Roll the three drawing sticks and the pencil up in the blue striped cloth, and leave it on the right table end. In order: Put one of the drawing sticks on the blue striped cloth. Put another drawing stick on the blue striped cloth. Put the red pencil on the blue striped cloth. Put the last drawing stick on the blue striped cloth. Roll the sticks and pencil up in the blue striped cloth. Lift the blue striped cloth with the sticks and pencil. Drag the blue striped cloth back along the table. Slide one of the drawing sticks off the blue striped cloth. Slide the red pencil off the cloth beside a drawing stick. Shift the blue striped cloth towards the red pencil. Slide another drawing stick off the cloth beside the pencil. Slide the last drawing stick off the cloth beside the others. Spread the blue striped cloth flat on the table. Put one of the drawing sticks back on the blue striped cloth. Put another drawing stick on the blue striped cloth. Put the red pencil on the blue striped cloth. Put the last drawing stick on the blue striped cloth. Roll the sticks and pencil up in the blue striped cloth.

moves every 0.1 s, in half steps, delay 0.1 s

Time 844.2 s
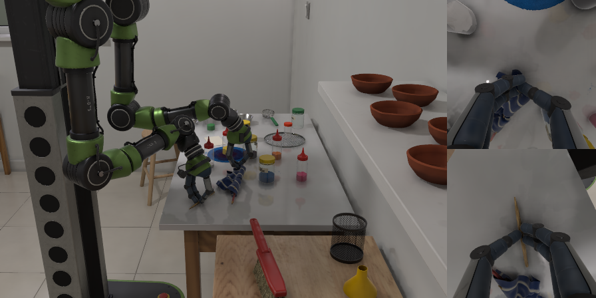C522 R478673587500600500420500560000t500491643i512507645m488508645e408621532 L512668642500600500598500520000t500503641i512498643m488492645e409621649

L499500508
L498500504500498500500
hold
hold
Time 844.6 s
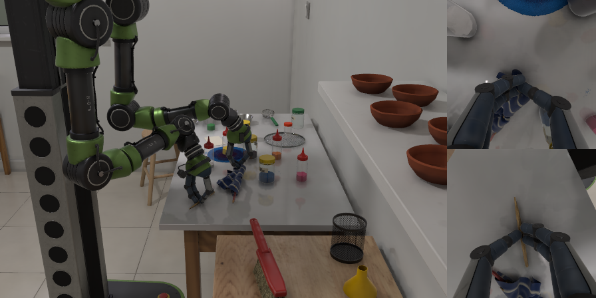C522 R478673587500600500420500560000t500491643i512507645m488508645e408621532 L512668644501600500598499521000t500503641i512498643m488492645e409621649

hold
Rt500500501
R499506498
R499504498
R499502498
Rt500499501m500499500
hold
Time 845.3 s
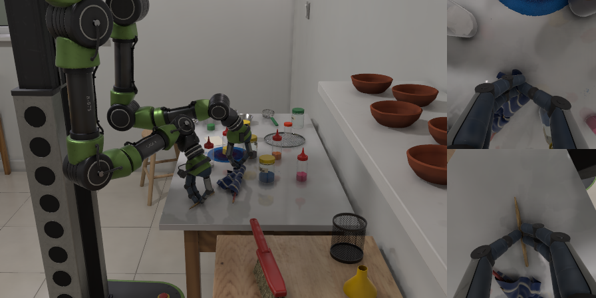C522 R478673587500600500420500560000t500491644i512508645m488508645e408621532 L512668644501600500598499521000t500503641i512498643m488492645e409621649

Rt500499500i500501500m500499500
Rm500499500
Rt500499500m500500499
Rm500501500
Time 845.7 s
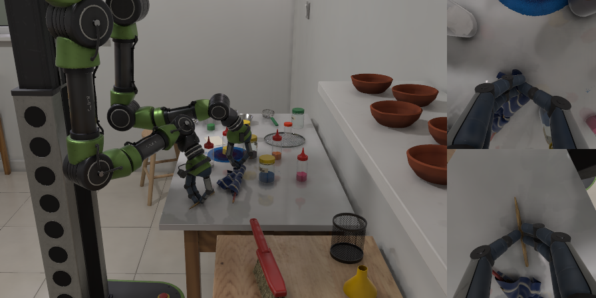C522 R478673587500600499420500560001t500491644i512508645m488508645e408621532 L512668644501600500598499521000t500503641i512498643m488492645e409621649

Rt500499501
R499502496500498500500m500500501
R501502492500496500500m500499500
R501502486500492500500
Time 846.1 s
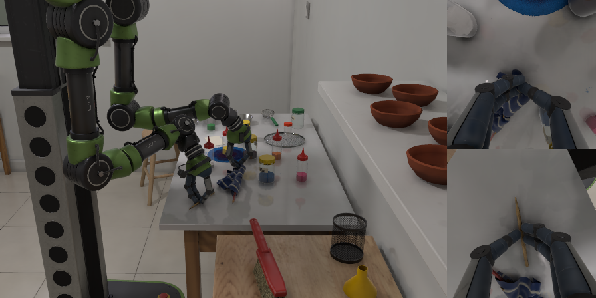C522 R478673587500600500420500559001t500491644i512509646m488510646e408621532 L512668644501600500598499521000t500503641i512498643m488492645e409621649

R504502479500490500500
R504502476500488500500i500499500
R505502475500488500500
R505502475500488500500
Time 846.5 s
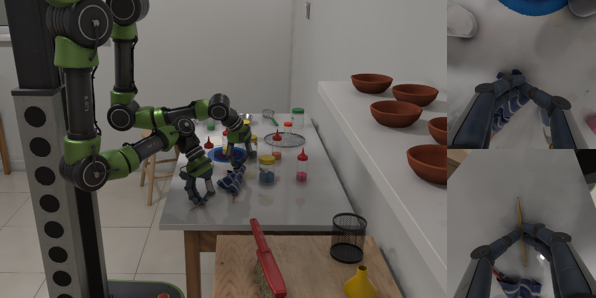C522 R479673584500600500416500554002t500491644i512509646m488509646e406621531 L512668644501600500598499521000t500503641i512498643m488492645e409621649

R505502475500488500500
R505502475500486500500
R505502475500486500500
R507502477500486500500
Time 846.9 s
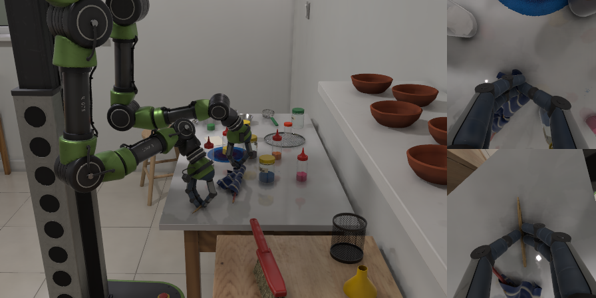C522 R480673580500600500412500548001t500491644i512509646m488509646e403620529 L512668644501600500598499521000t500503641i512498643m488492645e409621649

R505502478500488500500
R504502479500490500500
R502502483500492500500
hold
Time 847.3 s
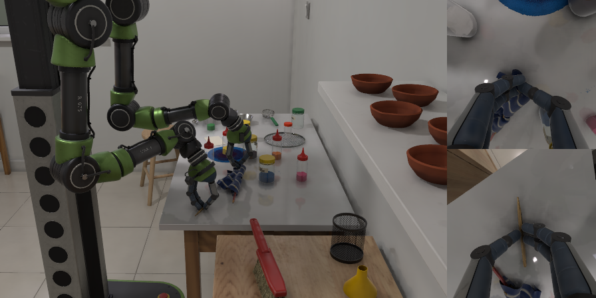C522 R481673576499600500409500541001t500491644i512509646m488509646e400620527 L512668644501600500598499521000t500503641i512498643m488492645e409621649

hold
hold
hold
R501502494500498500500
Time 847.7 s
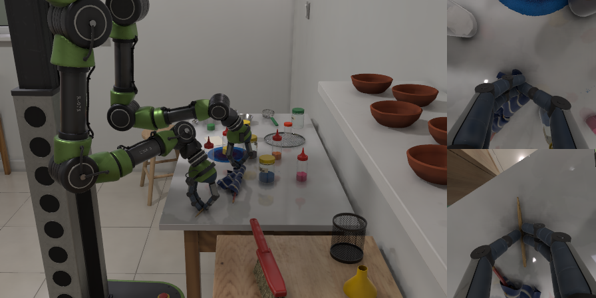C522 R481673576499600500408500540001t500491644i512509646m488509645e400620527 L512668644501600500598499521000t500503641i512498643m488492645e409621649

R504502489500496500500
R509502482500492500500
R513502474500488500500
R517502468500486500500
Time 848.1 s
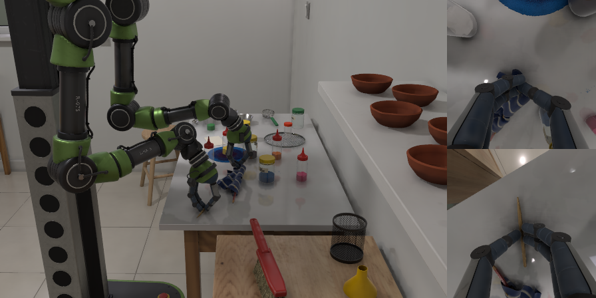C522 R482673574499600500407500537001t500491644i512509646m488509645e399620527 L512668644501600500598499521000t500503641i512498643m488492645e409621649

R519502464499482498500
R522502461499482498500
R525502461499482498500i500498499
R532502469502486499500
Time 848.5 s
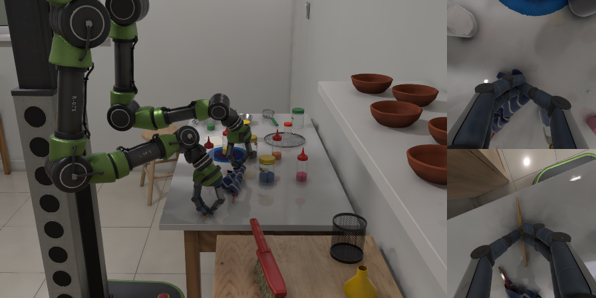C522 R486673568500600499404500527001t500491644i512509646m488509645e396619527 L512668644501600500598499521000t500503641i512498643m488492645e409621649

R538502477502490499500i500499500m500499500
R545502486500494500500t500499500
R551502492
R552502497
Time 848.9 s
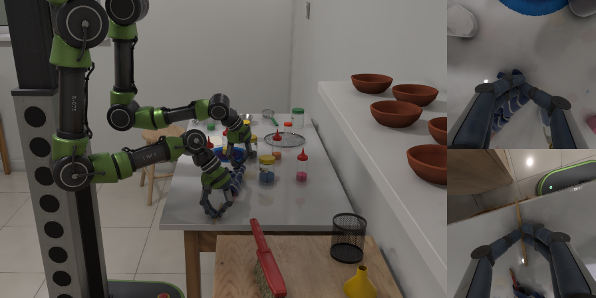C522 R493673564500600500402500522000t500492644i512508646m488508645e397620530 L512668644501600500598499521000t500503641i512498643m488492645e409621649

R552502497
R552502497
R552502497
R553502498
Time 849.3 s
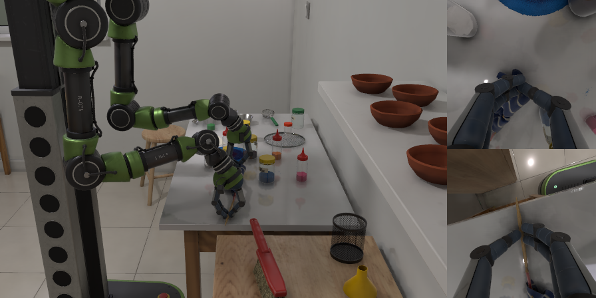C522 R502673564499600500402500522001t500491644i512508646m488509646e404621534 L512668644501600500598499521000t500503641i512498643m488492645e409621649

R553500498
R554502497
R554502497
R553500498
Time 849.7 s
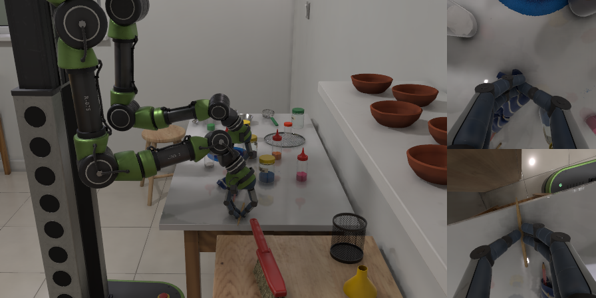C522 R511673563499600499402499521001t500491644i512508646m488509646e412621538 L512668644501600500598499521000t500503641i512498643m488492645e409621649

R552500497
R552502497
R552502497
R553500498
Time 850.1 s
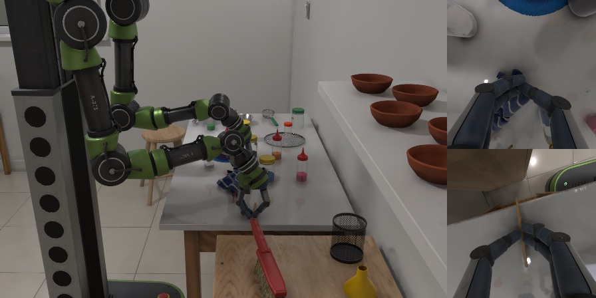C522 R520673563499600499402499522001t500491644i512508646m488509646e420621540 L512668644501600500598499521000t500503641i512498643m488492645e409621649

R552500497
R552500497
R552502497
R552500497
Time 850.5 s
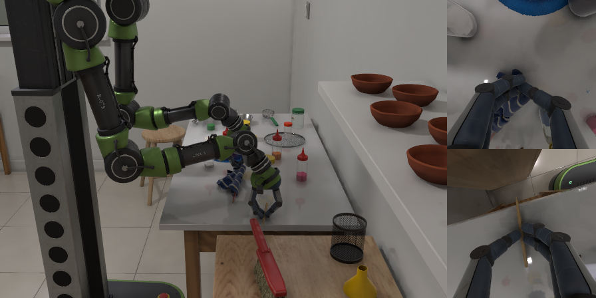C522 R529673563499600499402499522001t500491644i512508646m488509646e429620543 L512668644501600500598499521000t500503641i512498643m488492645e409621649

R552500497t500500501
R548500492
R541502487i500498499
R526502478
